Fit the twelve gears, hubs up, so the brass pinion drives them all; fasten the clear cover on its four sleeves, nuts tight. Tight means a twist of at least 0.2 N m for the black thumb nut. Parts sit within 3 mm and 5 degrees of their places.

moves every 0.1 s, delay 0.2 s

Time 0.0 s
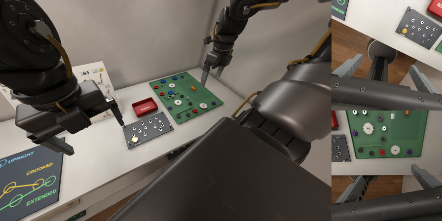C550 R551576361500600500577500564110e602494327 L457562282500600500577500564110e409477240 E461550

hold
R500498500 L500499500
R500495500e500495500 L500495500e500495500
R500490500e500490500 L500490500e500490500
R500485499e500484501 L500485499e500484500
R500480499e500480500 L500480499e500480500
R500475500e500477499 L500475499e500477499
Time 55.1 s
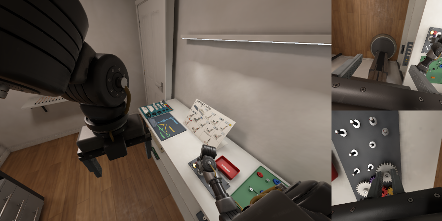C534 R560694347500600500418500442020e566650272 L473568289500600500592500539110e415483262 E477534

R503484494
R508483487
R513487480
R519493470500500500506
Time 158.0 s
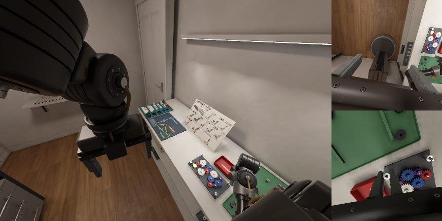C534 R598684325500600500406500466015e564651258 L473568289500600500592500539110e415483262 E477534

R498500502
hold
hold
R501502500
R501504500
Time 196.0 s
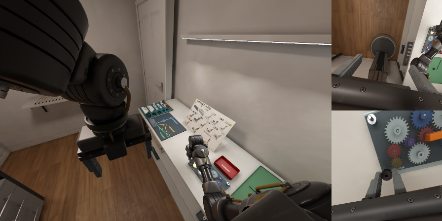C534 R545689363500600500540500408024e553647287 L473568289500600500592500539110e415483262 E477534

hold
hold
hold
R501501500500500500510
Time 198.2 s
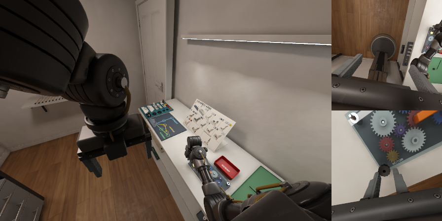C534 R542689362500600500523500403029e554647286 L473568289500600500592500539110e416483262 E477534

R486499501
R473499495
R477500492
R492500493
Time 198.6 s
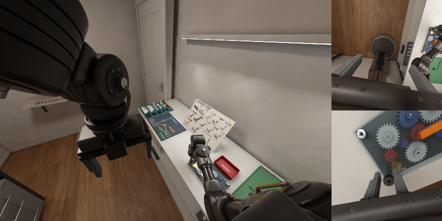C534 R546690364500600500523500403029e553647288 L473568289500600500592500539110e415483262 E477534

R514500499
R527500505
R524500507
R508500506
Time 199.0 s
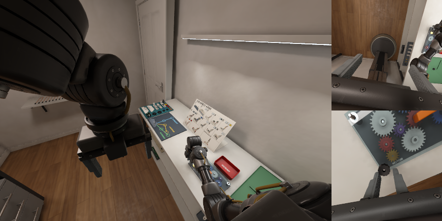C534 R543689362500600500523500403029e554647286 L473568289500600500592500539110e416483262 E477534

R487499501
R473499495
R477499492
R492500493
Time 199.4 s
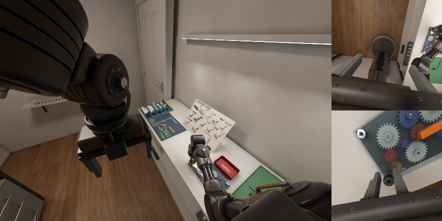C534 R548690364500600500523500403028e553646287 L473568289500600500592500539110e415483262 E477534

R514500499
R527500505
R524500507
R508500506
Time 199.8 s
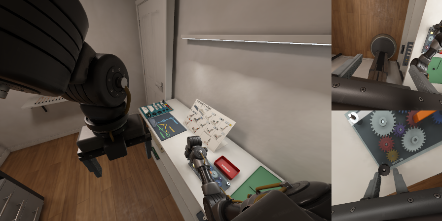C534 R543689362500600500523500403029e554647286 L473568289500600500592500539110e416483262 E477534

R487500501
R473499495
R477499492
R493500493
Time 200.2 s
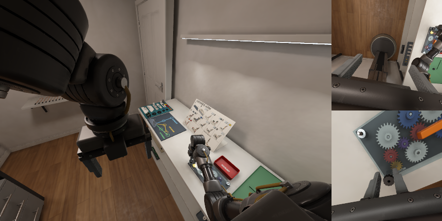C534 R546690364500600500523500403029e553647288 L473568289500600500592500539110e415483262 E477534

R514501499
R527500505
R524500507
R509500506
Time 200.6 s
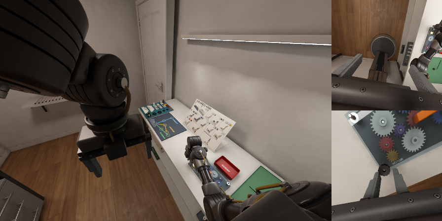C534 R543689362500600500523500403029e554647286 L473568289500600500592500539110e416483262 E477534

R486499501
R473499495
R477499493
R493500493
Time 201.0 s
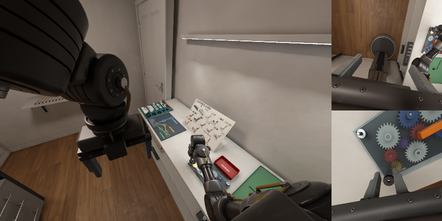C534 R546690364500600500523500403029e554647288 L473568289500600500592500539110e415483262 E477534

R514500498
R527500504
R524500507
R508500506
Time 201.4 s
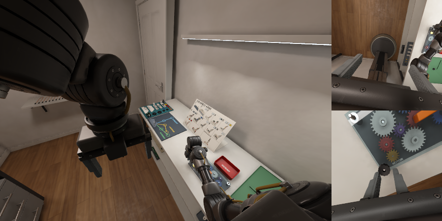C534 R543689362500600500523500403029e554647286 L473568289500600500592500539110e416483262 E477534

R487499501
R473499495
R477499493
R493500494
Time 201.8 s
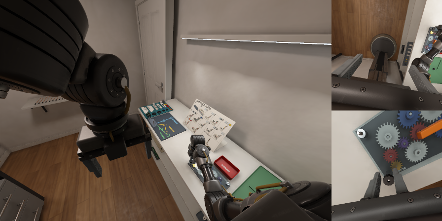C534 R547690364500600500523500403028e554647288 L473568289500600500592500539110e415483262 E477534

R515500498
R527500504
R523500507
R508500506
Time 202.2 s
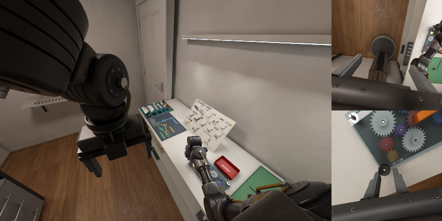C534 R542689362500600500523500403029e554647286 L473568289500600500592500539110e416483262 E477534

R487499501
R474499495
R477499492
R491500493
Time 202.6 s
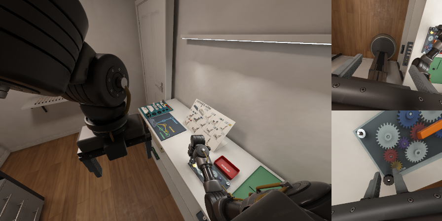C534 R546690364500600500523500403029e554646288 L473568289500600500592500539110e415483262 E477534

R506500498
R514500504
R512500505
R506500502
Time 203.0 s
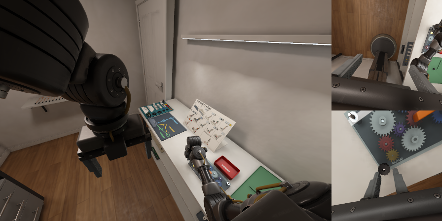C534 R542690362500600500523500403029e554647286 L473568289500600500592500539110e416483262 E477534

hold
hold
hold
R507500500
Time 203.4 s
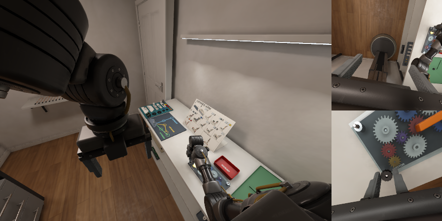C534 R545690363500600500523500403028e554647287 L473568289500600500592500539110e415483262 E477534

R514500501
R511500504
R502500505
R485499501
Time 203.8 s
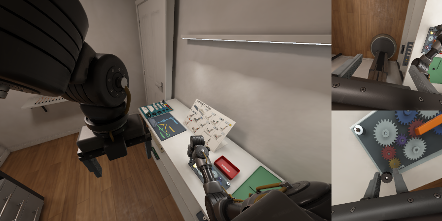C534 R547690363500600500523500403029e555647287 L473568289500600500592500539110e415483262 E477534

R473499495
R476499492
R493499493
R514500498
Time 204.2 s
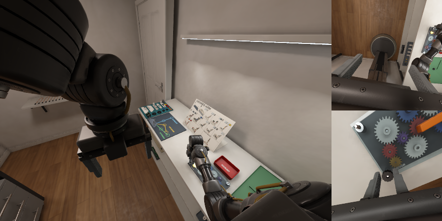C534 R543690363500600500523500403029e553647287 L473568289500600500592500539110e415483262 E477534

R526500505
R523500507
R508500506
R487500501
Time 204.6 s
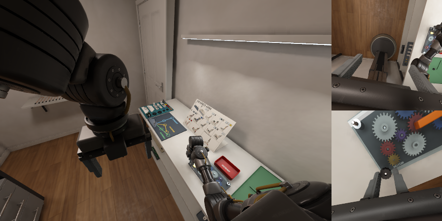C534 R546689362500600500523500403029e555647286 L473568289500600500592500539110e416483262 E477534

R473500496e490501497
R477499493
R492499493
R513500498
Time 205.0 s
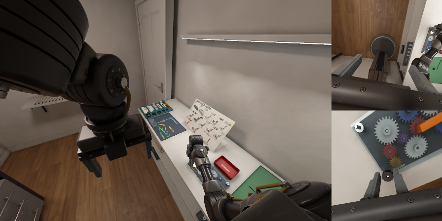C534 R543690363500600500523500403029e553647287 L473568289500600500592500539110e415483262 E477534

R527501504
R524500507
R509500506
R494500501
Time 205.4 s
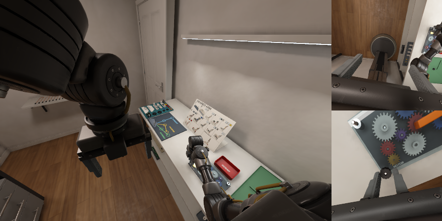C534 R545689362500600500523500403029e554647286 L473568289500600500592500539110e416483262 E477534

R487500496
R489499496
hold
R500500499
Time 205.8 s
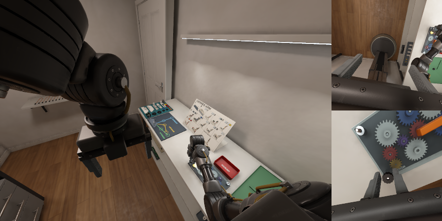C534 R546689363500600500523500403028e554647287 L473568289500600500592500539110e415483262 E477534

hold
hold
R500500500500492500503
R499500500500481500500
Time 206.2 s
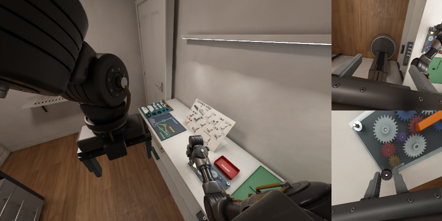C534 R545689363500600500523500403028e554647287 L473568289500600500592500539110e415483262 E477534

R500500500500470500500
R500500500500461500500
R500500500500456500500
R500500500500457500500
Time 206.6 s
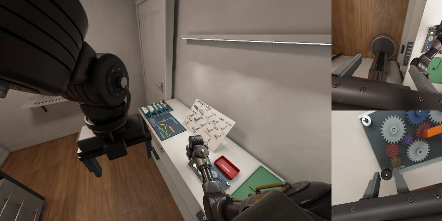C534 R545689363500600500545500411031e553647287 L473568289500600500592500539110e415483262 E477534

R500500500500465500500
R500500500500476500482
R500500500500497500500
R500500500500517500500
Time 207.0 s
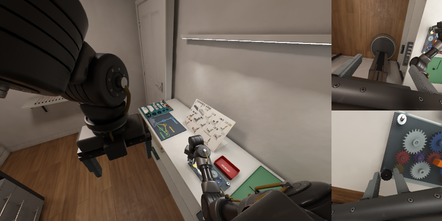C534 R545690363500600500584500445031e550647287 L473568289500600500592500539110e415483262 E477534

R500500500500537500500
R500500500500550500500
R500500500500556500500
R500500500500557500500
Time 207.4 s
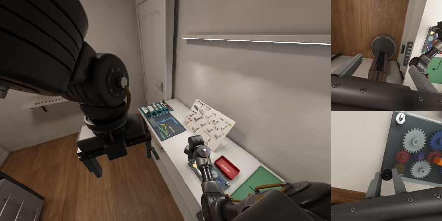C534 R545690363500600500577500436025e551647287 L473568289500600500592500539110e415483262 E477534

R501500500500556500500
R501500500500556500500
R501500500500558500500
R500500499500556500500e505499502
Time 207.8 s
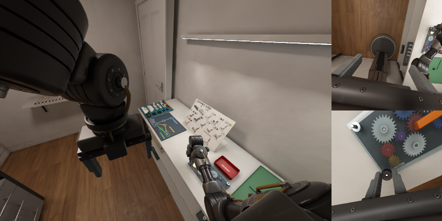C534 R545690363500600500510500401025e555647287 L473568289500600500592500539110e415483262 E477534

R500500500500546500500
R499500500500535500500
R500500500500520500500
R500500500
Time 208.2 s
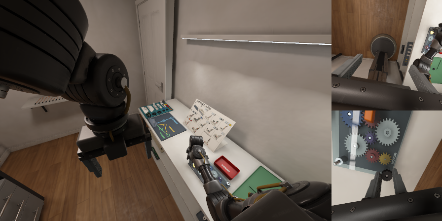C534 R545690363500600500441500420025e557647288 L473568289500600500592500539110e415483262 E477534

hold
hold
R500500500500511500500
R500500500500522500500
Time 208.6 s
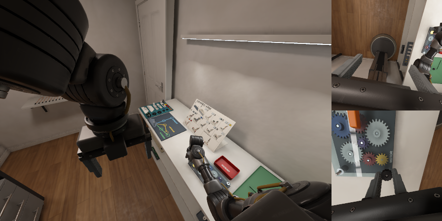C534 R545690363500600500428500431025e558646288 L473568289500600500592500539110e415483262 E477534

R500500500500528500500
R500500500500527500500
R500500500500517500500
hold
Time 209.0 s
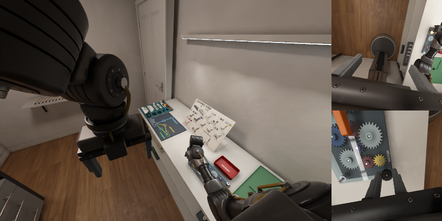C534 R545690363500600500416500445025e559646289 L473568289500600500592500539110e415483262 E477534

hold
R500500500500502499510
R500500500500501499509
R500500500500501500500
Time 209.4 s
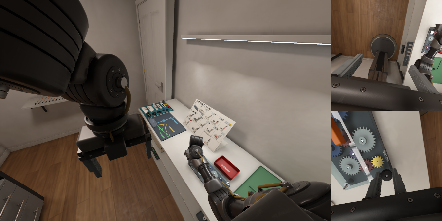C534 R545690363499600500407500462024e559646289 L473568289500600500592500539110e415483262 E477534

hold
R500499500500500500500
R500496499500497500500
R500492500500494500500
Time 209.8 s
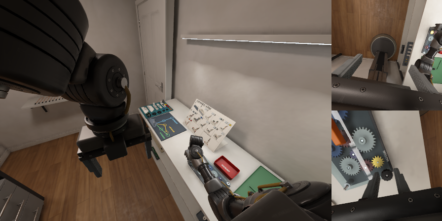C534 R545690363500600500407500463033e560646289 L473568289500600500592500539110e415483262 E477534

R500488500500492500500
R500486500500491500500
R502489496500490500500
R506494492500489500500
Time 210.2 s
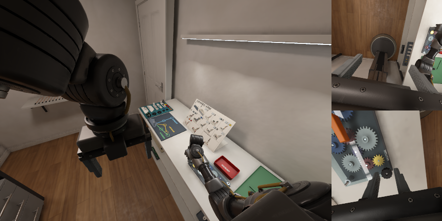C534 R545687363500600500410500457033e560646290 L473568289500600500592500539110e415483262 E477534

R511498484500489500500
R516499477500488500500
R522500468500486500500
R527500461499483500500
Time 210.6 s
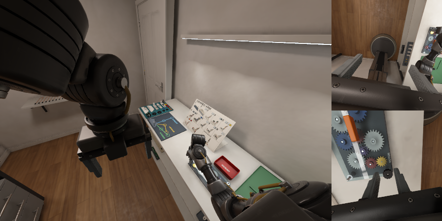C534 R547684360500600500417500444033e563646287 L473568289500600500592500539110e415483262 E477534

R530500455499481500500
R532500453500480500500e510506451
R532501452500480500500
R532501452500480500500
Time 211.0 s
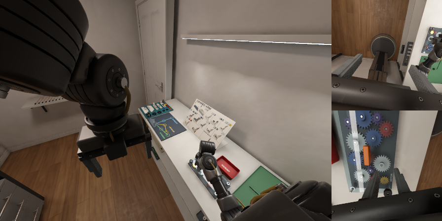C534 R557684345500600500432500426033e569649272 L473568289500600500592500539110e415483262 E477534

R532500453500479499500
R532500452499479499500
R532501452499479499500
R533501452499479500500
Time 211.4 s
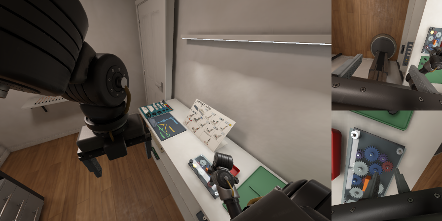C534 R571684325500600501456501410033e571650251 L473568289500600500592500539110e415483262 E477534

R532501454500480500500
R531501455500480500500
R529502458500482499500
R525503464499484499500
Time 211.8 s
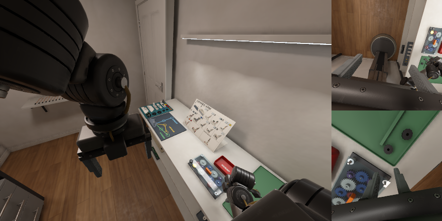C534 R584684306499600500484500401033e568648234 L473568289500600500592500539110e415483262 E477534

R519509473499488499500
R514514481499492500500
R507515489500496500500
R503511496500498499500
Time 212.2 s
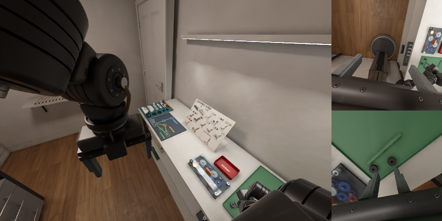C534 R594685291500600500507500400033e562646225 L473568289500600500592500539110e415483263 E477534

R500506499
R500502500
hold
hold
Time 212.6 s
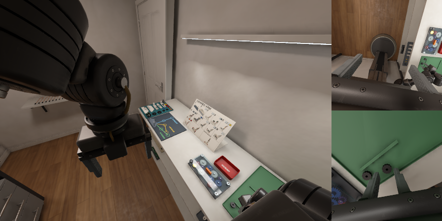C534 R596690288500600500511500401033e558646224 L473568289500600500592500539110e415483262 E477534

hold
Re504500499
Re511498497
Re517497496
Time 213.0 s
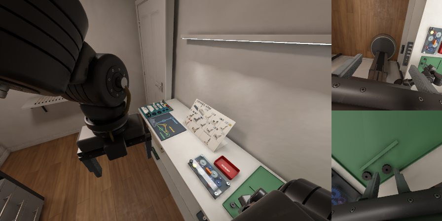C534 R596690288500600500511500401033e558646224 L473568289500600500592500539110e415483262 E477534

R500501500e515497496
R500503500
R500506499500501501500
R500510499
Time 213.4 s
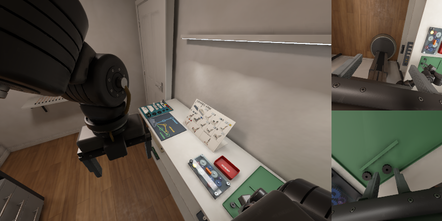C534 R596690288500600500511500401033e563645223 L473568289500600500592500539110e415483262 E477534

R500512500500501500500
R500513501
R500512500500501500500
R500509499
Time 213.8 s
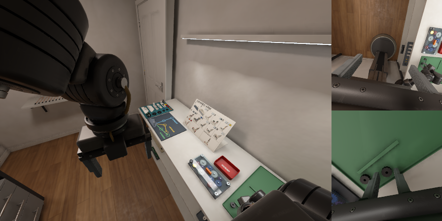C534 R596694288500600500510500400033e561645224 L473568289500600500592500539110e415483262 E477534

R500505500
R500502500
hold
hold
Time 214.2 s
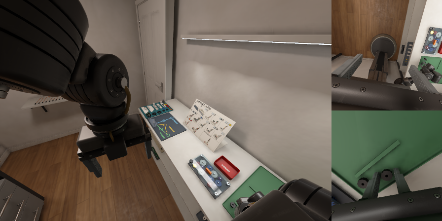C534 R596698288499600500509500400033e557646226 L473568289500600500592500539110e415483262 E477534

R500500499500500500467
hold
hold
hold
hold
